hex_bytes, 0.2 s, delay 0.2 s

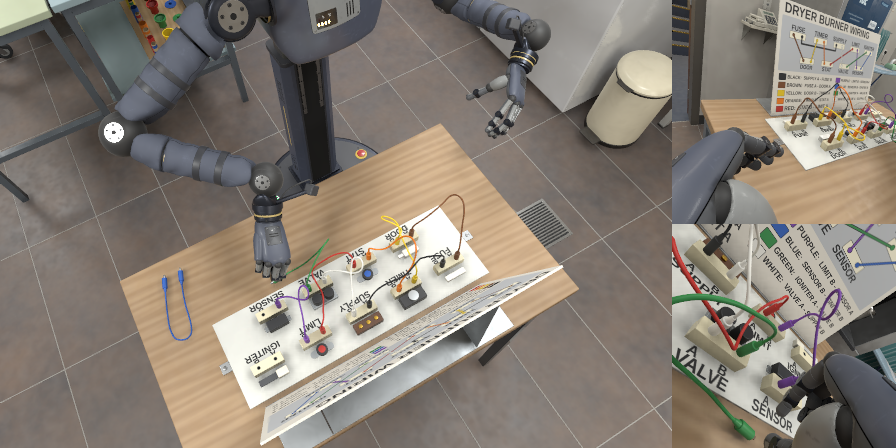R -185 1072 438, -24 95 -20, 32 -12 -94, 8, tips 15 30 124, 15 63 125, 6 44 74, -10 41 66, -22 39 60. L 310 990 811, -76 59 -27, -27 9 96, 96, tips 15 12 123, 21 -106 124, 4 -106 125, -13 -107 122, -28 -104 102. Camera 1131, -4 89 46, 100 4 0

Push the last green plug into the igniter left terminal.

8507F98557F778179FE97800800800800800800800800800800800800800800800800800800800800800000800800800800800800800800800800800800800800800
